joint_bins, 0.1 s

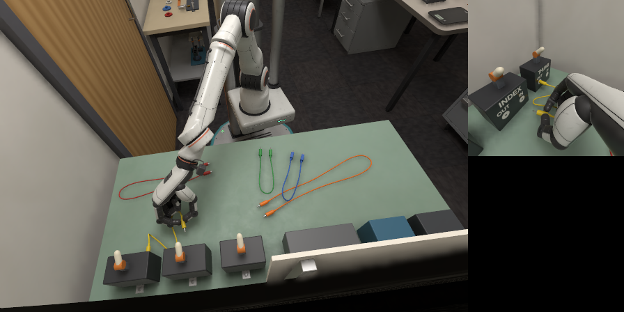R joints 37 18 98 -38 25 79, 642 -443 43, 51 3 -86, 6 -100 0, 0, tips 24 51 155, 26 78 157, 9 64 89, -14 61 79, -31 59 72. Torso joints 287. Base. Camera 927 -282 748, -56 8 -82, 27 96 -9

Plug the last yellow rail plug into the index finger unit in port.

123 134 123 102 139 162 0 128 128 128 128 128 128 128 128 128 128 128 128 128 128 128 128 128 128 128
